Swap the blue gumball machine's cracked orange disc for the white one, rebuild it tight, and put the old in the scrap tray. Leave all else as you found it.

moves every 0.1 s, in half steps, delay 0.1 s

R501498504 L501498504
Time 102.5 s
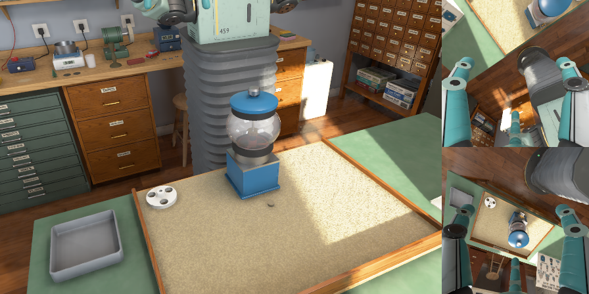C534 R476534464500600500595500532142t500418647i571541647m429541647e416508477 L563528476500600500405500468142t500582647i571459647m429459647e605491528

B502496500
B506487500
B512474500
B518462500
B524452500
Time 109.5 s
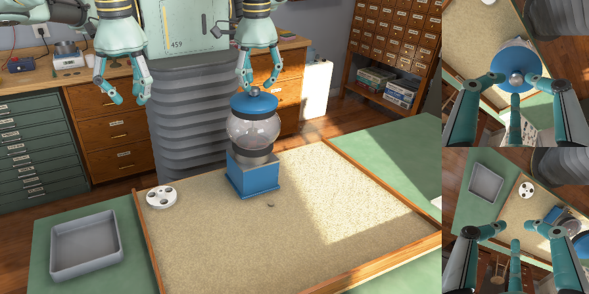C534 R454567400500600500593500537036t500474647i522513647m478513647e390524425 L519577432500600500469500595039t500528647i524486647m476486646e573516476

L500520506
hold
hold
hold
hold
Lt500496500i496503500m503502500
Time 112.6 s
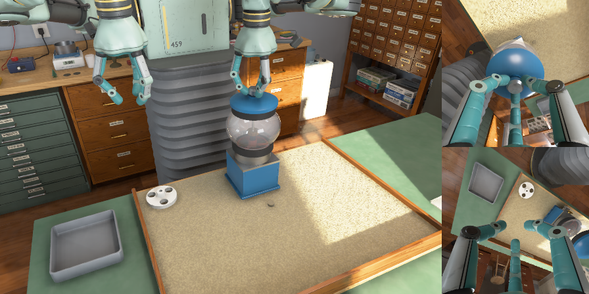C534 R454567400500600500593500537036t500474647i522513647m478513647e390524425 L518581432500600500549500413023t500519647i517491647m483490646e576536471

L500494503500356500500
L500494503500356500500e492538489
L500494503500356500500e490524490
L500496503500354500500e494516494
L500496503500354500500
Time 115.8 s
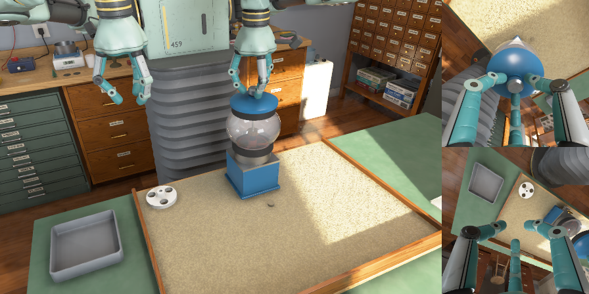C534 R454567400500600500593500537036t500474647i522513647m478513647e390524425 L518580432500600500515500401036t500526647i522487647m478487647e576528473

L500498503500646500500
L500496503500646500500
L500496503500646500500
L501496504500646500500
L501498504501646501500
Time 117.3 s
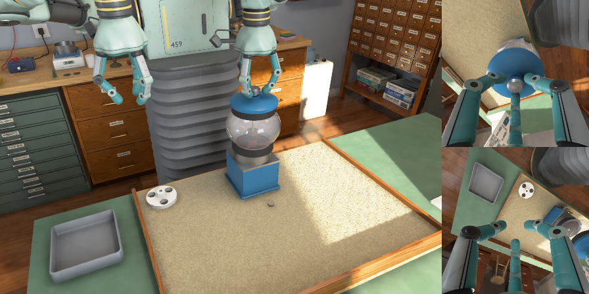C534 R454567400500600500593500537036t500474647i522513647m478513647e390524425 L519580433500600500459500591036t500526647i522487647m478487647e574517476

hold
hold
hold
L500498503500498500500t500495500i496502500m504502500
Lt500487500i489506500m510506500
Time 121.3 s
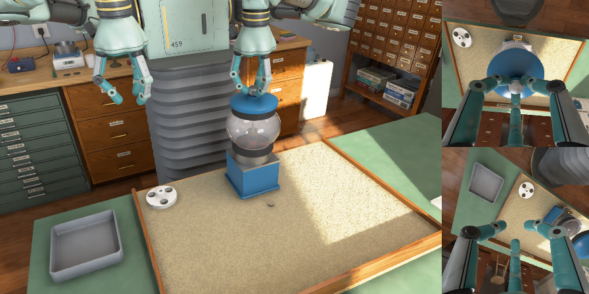C534 R454567400500600500593500537036t500474647i522513647m478513647e390524425 L518580433500600500551500586023t500520646i516491646m482491646e574543469

hold
Lt500489496i487504494m513509493
L504498501499508499500t500496499i495502498m505503498
L504498501497544500500t500501500i501500500m499500500
L503498503499586501500t500502500i502499500m498499500
L501498501500622500500t500503500i502498500m497498500e507480507
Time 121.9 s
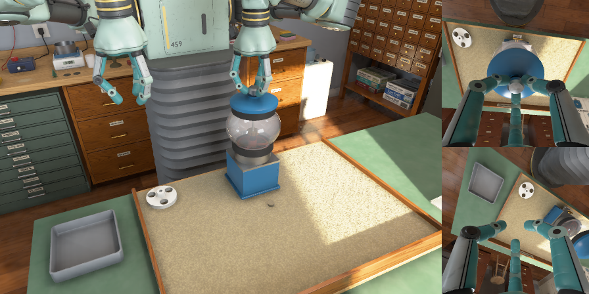C534 R454567400500600500593500537036t500474647i522513647m478513647e390524425 L518580433500600500554500584025t500521647i517491646m481490646e574543469

L501498501500640500500t500502500i502499500
L500498503500644500500t500502500
L500498503500646500500
L500498506500646500500t500501499i501500499
L501498504500646500500
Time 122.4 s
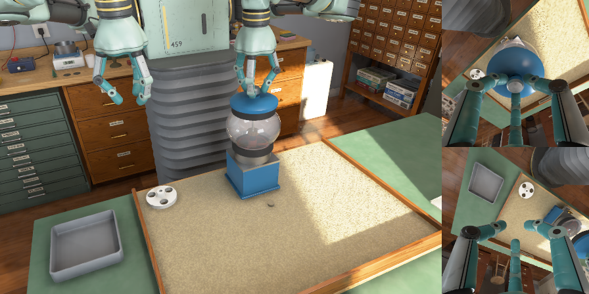C534 R454567400500600500593500537036t500474647i522513647m478513647e390524425 L518580432500600500599500513032t500524647i520489646m479489646e575538470

L501498504500646500500t500501500i502499500m499499500
L500498503500646500500i502499501
L500498503500646500500i501499501
L500498503500644500500
L501498501499644501500
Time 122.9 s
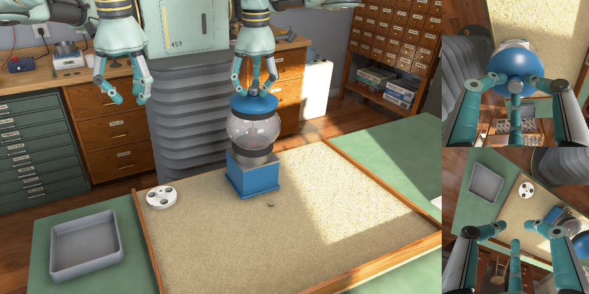C534 R454567400500600500593500537036t500474647i522513647m478513647e390524425 L518580433500600500566500425035t500526647i522488646m478488646e576531472

L503498503499646501500
L503496503500646500500e499484504
L501496504500646500500
L500496503500646500500
L500498503500646500500
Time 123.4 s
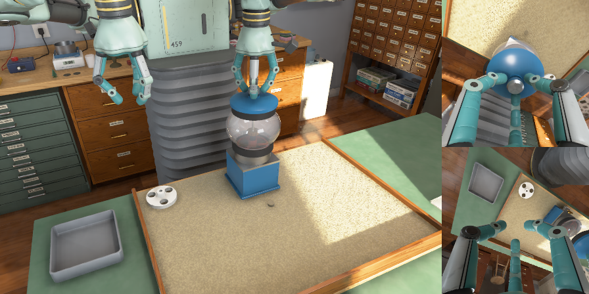C534 R454567400500600500593500537036t500474647i522513647m478513647e390524425 L518580433500600500476500403035t500526647i522488647m478488646e576526473

L500498503500646500500
L501498504500646500500
L500496503500646500500
L501498504500646500500
L500496503500646500500
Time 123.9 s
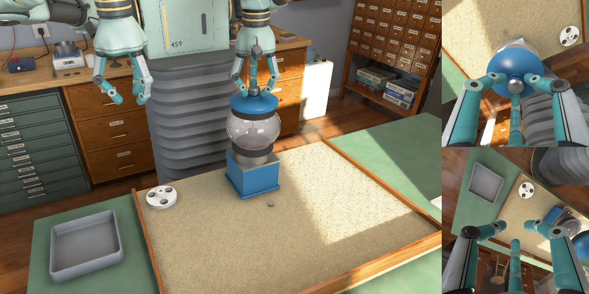C534 R454567400500600500593500537036t500474647i522513647m478513647e390524425 L518580433500600500406500465035t500526647i522488647m478488646e575522475

L500498503500646500500
L500496503500646500500
L500498503500646500500
L501498501501646501500
L503498503501638501500
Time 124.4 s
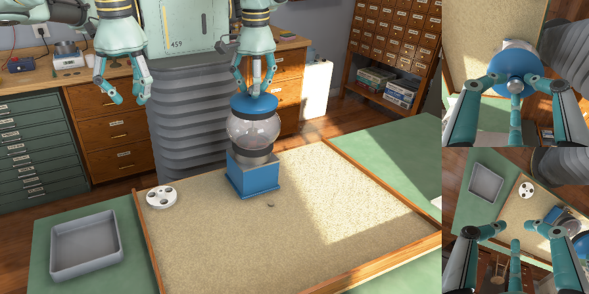C534 R454567400500600500593500537036t500474647i522513647m478513647e390524425 L518580433501600500418501558035t500526647i522488647m478488646e574518476

L503498503500602500500
L501498504500560500500
L500498503
hold
hold
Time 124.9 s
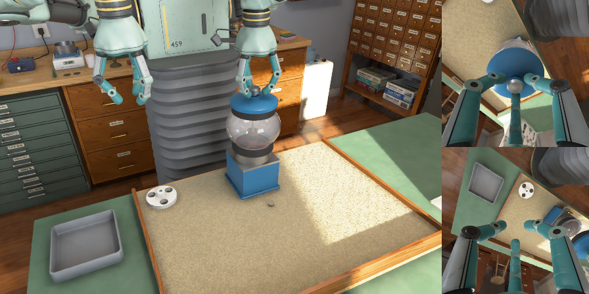C534 R454567400500600500593500537036t500474647i522513647m478513647e390524425 L519580433500600500469500595035t500526647i522488647m478488646e574516476

hold
Lt500496500i496502500m503501500
L501498504499498501500t500488500i490506500m510505500
Lt500488500i490506500
L501498504499490501500t500494500i496502500
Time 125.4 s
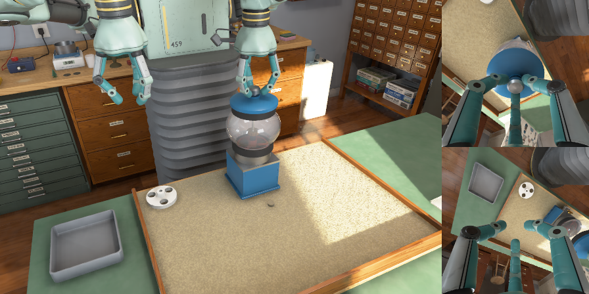C534 R454567400500600500593500537036t500474647i522513647m478513647e390524425 L519580433500600500469500595025t500520648i518490647m482490647e573516476

L501498501500454500500t500495496i492504495m506504496
L501500501500412500500t500489493i485509490m513508491
L501500501500378500500t500487492i482510489m514510490
L500496503500362500500t500489495i486507493m511507494e503522492
L500496503500358500500t500490495i487506493
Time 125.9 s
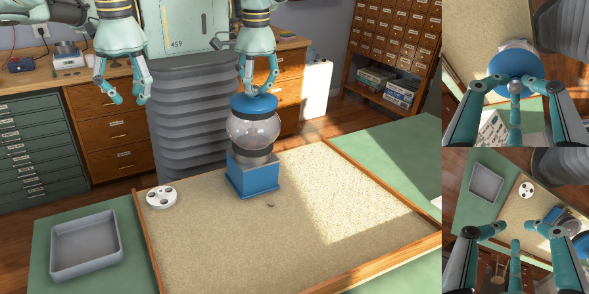C534 R454567400500600500593500537036t500474647i522513647m478513647e390524425 L518581433500600500432500573023t500519646i517491646m483490646e574517476

L500494503500356500500t500489495i485507492m513508493
L500496503500354500500t500487494i483508491m515510492
L500496503500354500500t500486493i481509489m516511490
L500496503500354500500
L500496503500354500500
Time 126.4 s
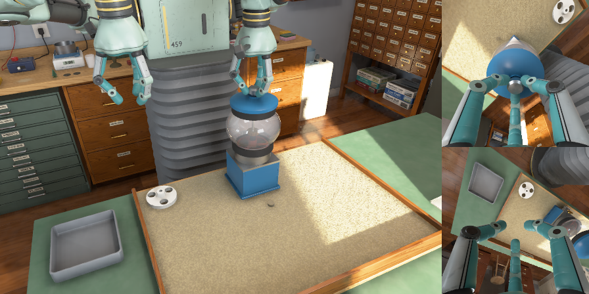C534 R454567400500600500593500537036t500474647i522513647m478513647e390524425 L518580433500600500401500486023t500519646i517491646m483490646e575521475

L499496504500354500500i482509490m517511490
L499494504500354500500
L499494504500354500500
L499496504500354500500
L499496504500354500500
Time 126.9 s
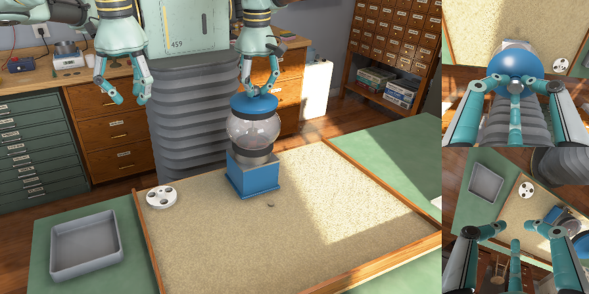C534 R454567400500600500593500537036t500474647i522513647m478513647e390524425 L519580432500600500456500410023t500519646i517491646m483490646e575524474

L499496504500354500500e499528490
L499494504500354500500
L500494503500356500500
L500494503500356500500
L499494501500354500500
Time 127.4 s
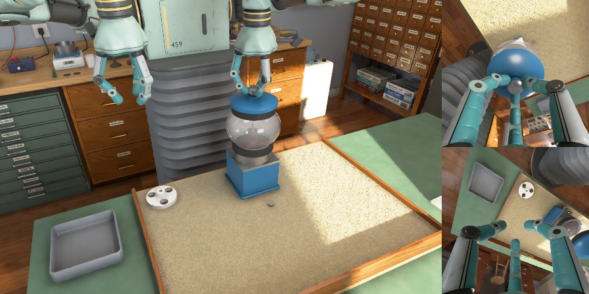C534 R454567400500600500593500537036t500474647i522513647m478513647e390524426 L519580433499600500549500413023t500519646i517491646m483490646e576529473

L499494501500354500500e496536487
L499494501500354500500
L499494501500354500500
L499494501500354500500i481508490m516512490
L500494500500354500500
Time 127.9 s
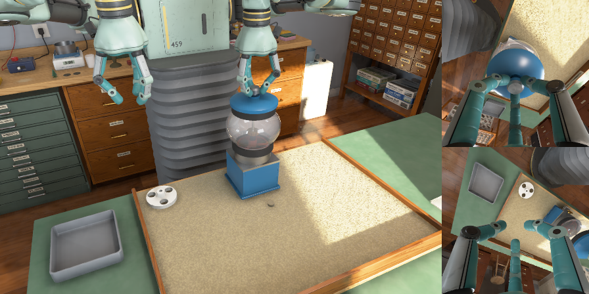C534 R454567400500600500593500537036t500474647i522513647m478513647e390524425 L519580433500600500600500491023t500519646i517491646m483490646e576535471

L500494500500354500500
L500494500500354500500
L500494500500362500500
L500494500500398500500
L501494501500440500500
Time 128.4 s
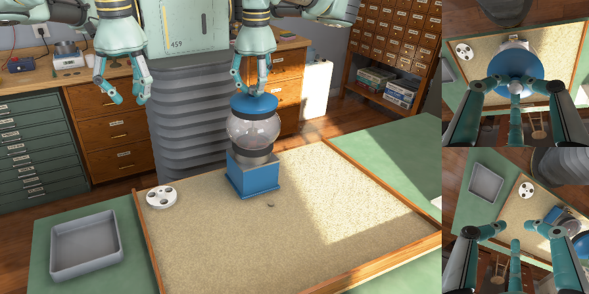C534 R454567400500600500593500537036t500474647i522513647m478513647e390524425 L518580433500600500565500576023t500519646i517491646m483490646e575541469

hold
hold
L501494501499498499500
hold
hold
Lt500490496i485506493m513509493
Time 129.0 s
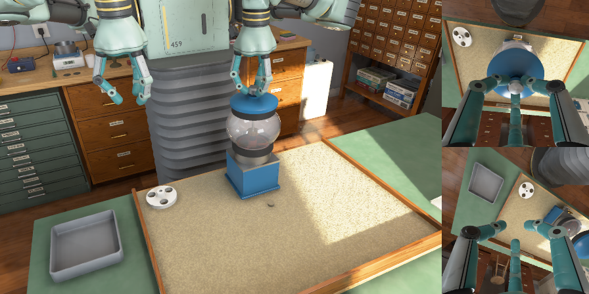C534 R454567400500600500593500537036t500474647i522513647m478513647e390524425 L518580433500600500550500586023t500519646i517491646m483490646e574543469

L501494501500510500500t500496499i495502498m504503498
L501494501500546500500t500501500i501500500m499500500
L501494501500588500500t500502500i502499500m498499500
L501496501499622501500t500503499i503499500m498498500
L501496501499638501500t500502499i503498500m498498500
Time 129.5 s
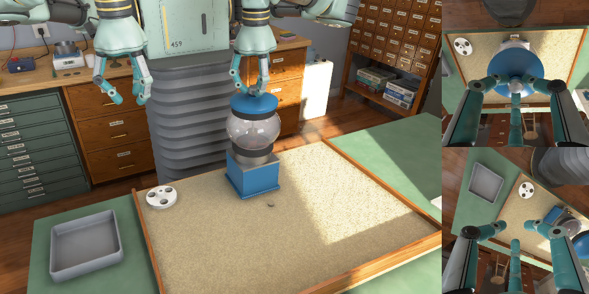C534 R454567400500600500593500537036t500474647i522513647m478513647e390524425 L518580433500600500571500571028t500522647i519490647m481490646e575541469

L503498503500644500500e504476507
L503498503500644500500t500502500i502498500
L501498504500644500500m499499500
L501498504500646500500i501499500
L501498504500646500500
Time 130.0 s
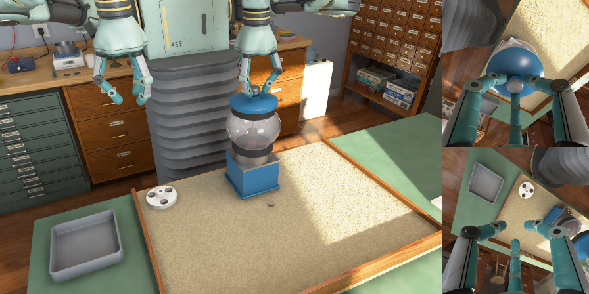C534 R454567400500600500593500537036t500474647i522513647m478513647e390524425 L519580432500600500599500484034t500525646i522488647m479488646e576536471

L500498503500646500500
L500498503500646500500
L500498503500646500500
L500498503499646501500
L500496503499646501500
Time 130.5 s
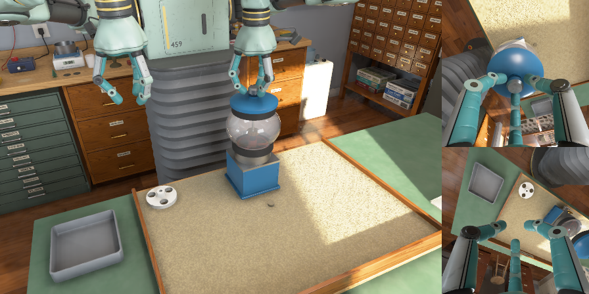C534 R454567400500600500593500537036t500474647i522513647m478513647e390524425 L518580432500600500542500409034t500525646i522487647m478488646e576529473

L500496503500644500500
L501496504500644500500
L500498503500646500500
L500498503500646500500
L500498503500646500500
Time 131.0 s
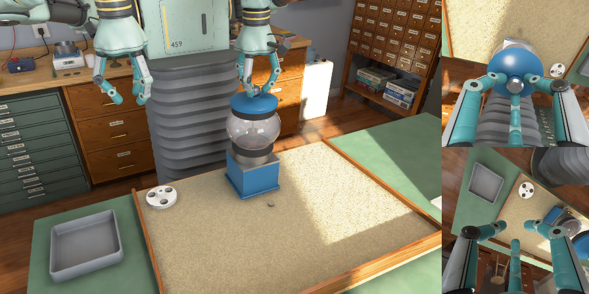C534 R454567400500600500593500537036t500474647i522513647m478513647e390524425 L518580433500600500449500414034t500525646i522487647m478488646e575524474

L500498503500646500500
L500498503500646500500
L501498504500646500500
L501498504499646501500e499494501
L501496504500646500500
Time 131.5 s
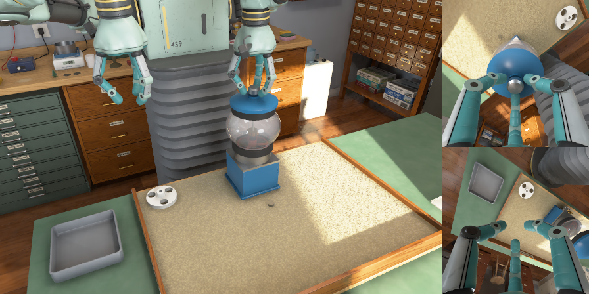C534 R454567400500600500593500537036t500474647i522513647m478513647e390524425 L518580433501600500400501493034t500525646i522487647m478488646e574520475

L500498503500646500500
L501498501500646500500
L501498501500646500500
L501496501500638500500
L501496504500602500500
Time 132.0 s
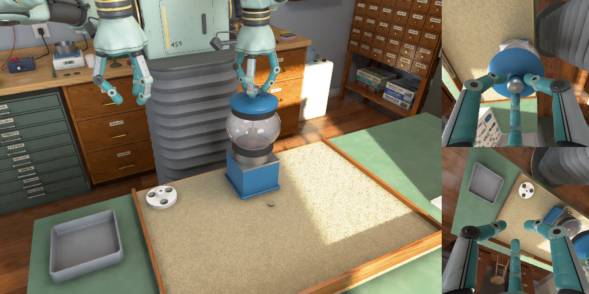C534 R454567400500600500593500537036t500474647i522513647m478513647e390524425 L519580433500600500438500579034t500525646i522487647m478488646e574517476

L501498504500560500500
hold
hold
L500498503
hold
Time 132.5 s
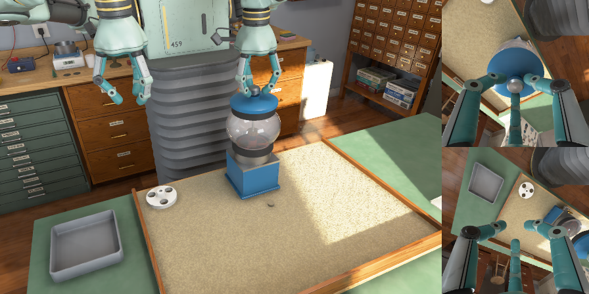C534 R454567400500600500593500537036t500474647i522513647m478513647e390524425 L519580433500600500470500595034t500525646i522487647m478488646e574516476

Lt500497500i496502500m503502500
Lt500489500i490506500m510506500
L500498503500498500500i490506500
Lt500492500i496503499m507504500
L501498501500490500500t500496497i492504495m507504496
L501500501500454500500t500491494i485509491m514508491
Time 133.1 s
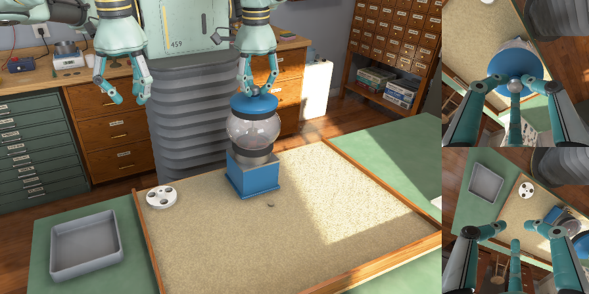C534 R454567400500600500593500537036t500474647i522513647m478513647e390524425 L519580433500600500469500595025t500520648i518489648m482489648e574516476

L501500501500414500500t500487491i480512487m518511487
L500498503500380500500t500486493i481510489m517511489
L500496503500362500500t500488494i484508491m513509492
L500496503500356500500t500491496i488506494m510507494
L500496503499354501500
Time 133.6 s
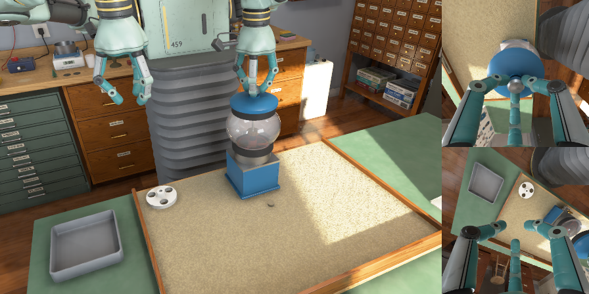C534 R454567400500600500593500537036t500474647i522513647m478513647e390524425 L519580433500600500419500559023t500520646i517491646m484490646e574517476

L500496503499354501500t500489496i486508493m512509493
L499496504500354500500t500488494i484509491m515510491e504524493
L499496504500354500500t500486494i483510490m516511490
L499496504500354500500
L500496503500354500500
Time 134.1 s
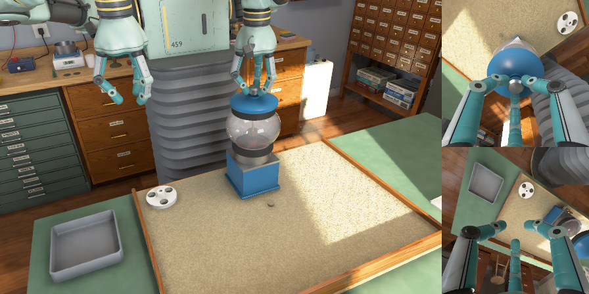C534 R454567400500600500593500537036t500474647i522513647m478513647e390524425 L519580433500600500406500467023t500520646i517490646m484490646e575521475

L497496503500354500500m516512491
L499494501500354500500
L499494501500354500500
L499496501500356500500
L499496501500354500500e499526490
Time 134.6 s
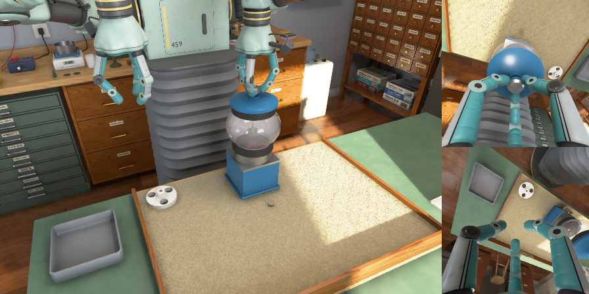C534 R454567400500600500593500537036t500474647i522513647m478513647e390524425 L518580433500600500474500403023t500520646i516490646m484490646e576524474

L499496501500354500500
L501496501500354500500
L500496500500354500500
L500496500500354500500e497532489
L500496500500354500500i483511490m515513490
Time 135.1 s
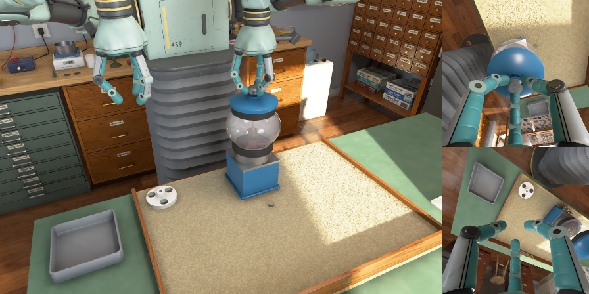C534 R454567400500600500593500537036t500474647i522513647m478513647e390524426 L518580433500600500565500424023t500519646i517490646m484490646e576529473

L500496500500354500500
L501496501500354500500
L500496503500354500500
L500496503500354500500
L500496503500354500500
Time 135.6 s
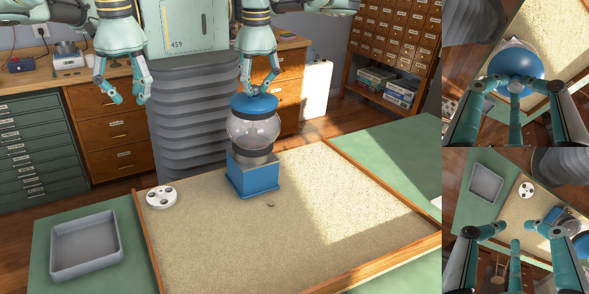C534 R454567400500600500593500537036t500474647i522513647m478513647e390524426 L518580432499600500599501510023t500520646i517491646m484490646e576535471

L501496504500354500500e490536487
L501496504500362500500
L501496504500398500500
L501496504500440500500
Lt500491495i488507494m508510494
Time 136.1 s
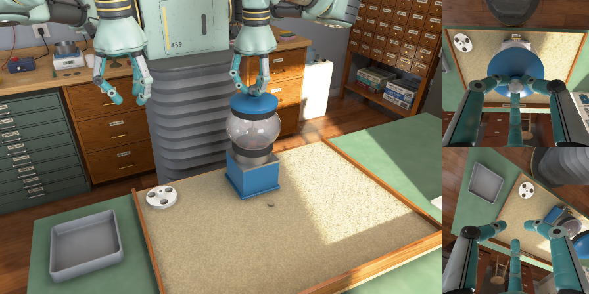C534 R454567400500600500593500537036t500474647i522513647m478513647e390524426 L519580432500600500556500583023t500520646i517490646m484490646e575542469

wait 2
Lt500489495i487509493m511511493
Lt500491497i490507495m510508495
Lt500497499i496502499m503503499
L501496504500508500500t500501500i501500500m499500500
L501496504500544500500t500502500i502499500m498499500
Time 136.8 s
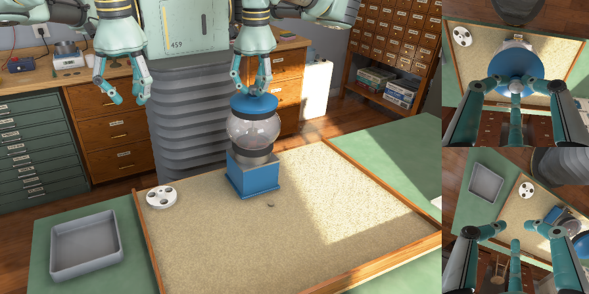C534 R453567400500600500593500537036t500474647i522513647m478513647e390524426 L518580432500600500551500586024t500521646i517490646m482491646e575542469

L503496503500586500500t500503500i503499500m497499500
L503496503500622500500
L501498501500638500500t500501500
L500498500500644500500t500501500i502499500m499499500
L500498503500644500500i502499500m499498500
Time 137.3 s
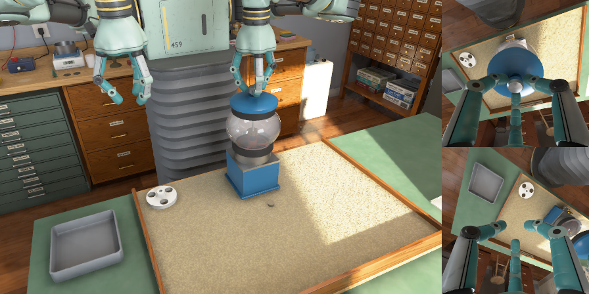C534 R454567400500600500593500537036t500474647i522513647m478513647e390524426 L519580433500600500587500549031t500524646i520488647m479489646e575538470

L500498503500644500500t500501500
L501498504500646500500t500501500m499499500e500474506
L501498504500646500500
L501498504500646500500
L501498504500646500500
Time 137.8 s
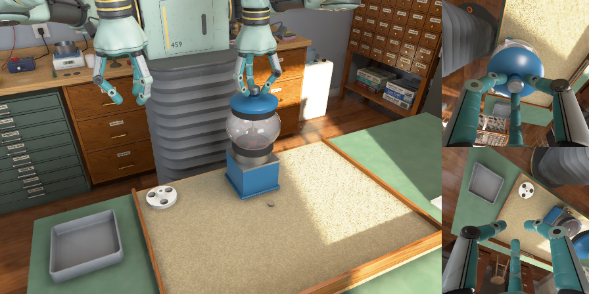C534 R454567400500600500593500537036t500474647i522513647m478513647e390524426 L518580432500600500590500456034t500525646i522487647m478488646e576532472

L500496503499646501500
L500496503499646501500
L500496503500646500500
L501498501500646500500
L501498501500646500500
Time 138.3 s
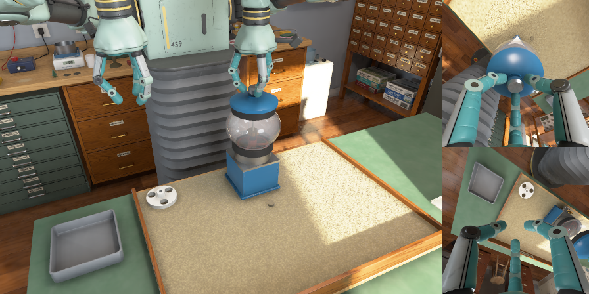C534 R454567400500600500593500537036t500474647i522513647m478513647e390524425 L518580433500600500514500401035t500525646i522487647m478488646e576526474

L501498501500646500500
L500496503500646500500
L500498503500646500500
L500498503500644500500
L500498503499644501500e499494501
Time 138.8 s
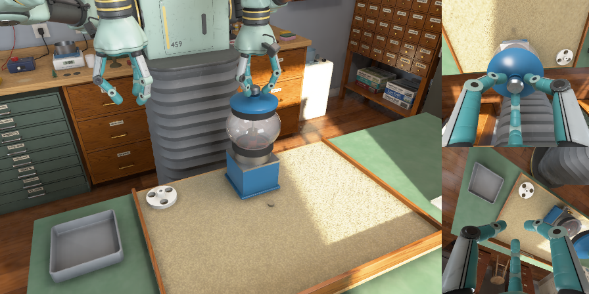C534 R454567400500600500593500537036t500474647i522513647m478513647e390524425 L518580433500600500426501432035t500525646i522487647m478488646e575521475

L501498504500646500500
L501496504500646500500
L501496504500646500500
L500498503500646500500
L500498503500646500500
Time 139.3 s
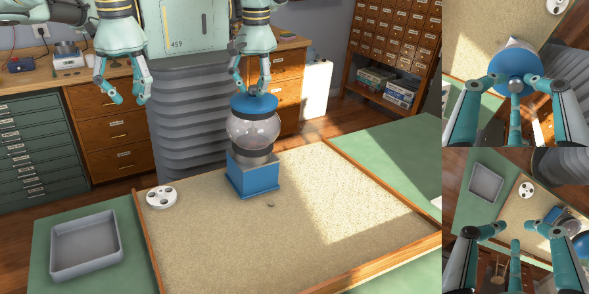C534 R454567400500600500593500537036t500474647i522513647m478513647e390524425 L519580433500600500403500522035t500525646i522487647m478488646e574519476

L500498503500646500500
L500498503500638500500
L500498503500602500500
L500498503500560500500
L501498504500526500500
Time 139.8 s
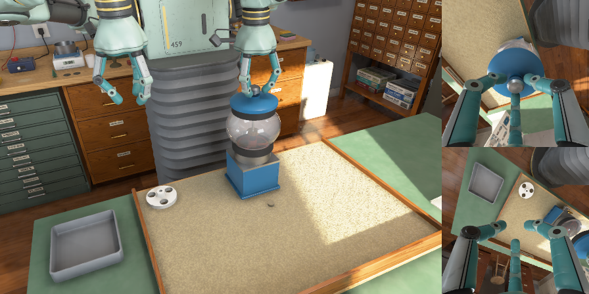C534 R454567400500600500593500537036t500474647i522513647m478513647e390524425 L519580433500600500459500591035t500525646i522487647m478488646e574516476

hold
hold
hold
L501496501t500497500i496502499m503502500
L501496501500498500500t500489500i489506499m510506500
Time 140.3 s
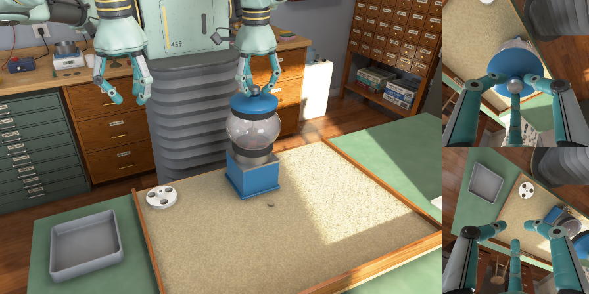C534 R454567400500600500593500537036t500474647i522513647m478513647e390524425 L519580433500600500470500595034t500525646i522487647m478488646e574516476

Li489506500
L500498503500490500500t500492500i496502500m507504500
L500500503500454500500t500496497i494504496m507504496
L500500503500412500500t500491494i486509491m514508491
L500500503500378500500t500487491i481512487m518512487
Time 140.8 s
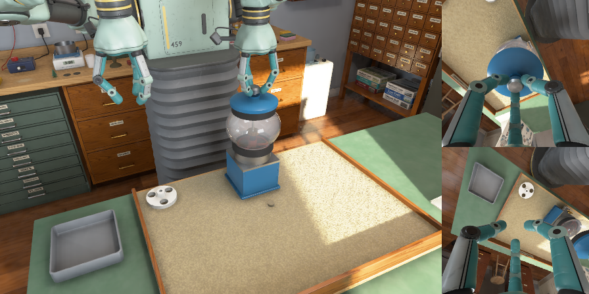C534 R454567400500600500593500537036t500474647i522513647m478513647e390524425 L519579433500600500459500591024t500520647i518490647m483489648e573515476

L500498503500362500500t500491495i487507492m511508492
L500496503499358501500i488506494m510507494
L500496503499356501500
L500496503500354500500t500489496i487508493m513509493
L500496503500354500500t500491496i489507494m511508494e503524492
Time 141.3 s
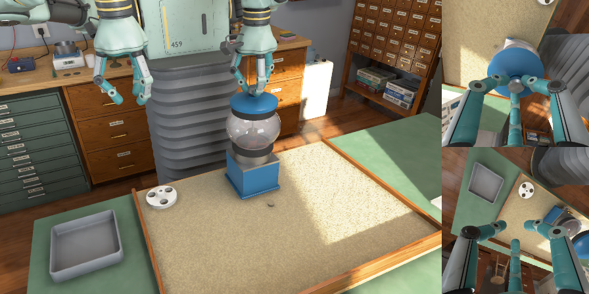C534 R454567400500600500593500537036t500474647i522513647m478513647e390524425 L519580433500600500403500525023t500520646i516490646m483490646e574518476

L500496503500354500500t500490496i487508493m513509493
L499496501500354500500t500488495i485509492m514510492
L499496501500354500500t500487493i483510490m516511490
L499496501500354500500
L500496503500354500500t500487494
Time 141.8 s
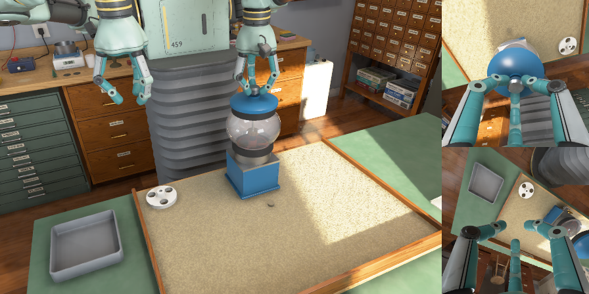C534 R454567400500600500593500537036t500474647i522513647m478513647e390524425 L519580433500600500425500434023t500520645i516490646m483490646e575522475

L500494503500354500500
L500494503500354500500
L500494503500354500500
L500494503499354499500
L500494503499354499500e497528489
